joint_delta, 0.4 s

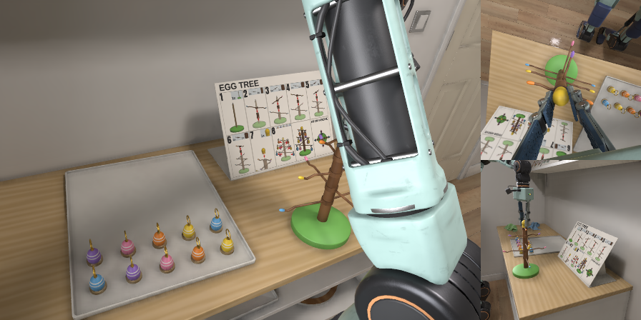R joints -20 33 -73 100 33 72 88, 413 -257 1069, 0 -1 -100, -50 86 -1, 28. Torso joints 356. Base. Camera -60 279 1424, 72 -41 -57, -45 -89 7

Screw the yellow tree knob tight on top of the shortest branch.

R495511486500512507557473 B500500500
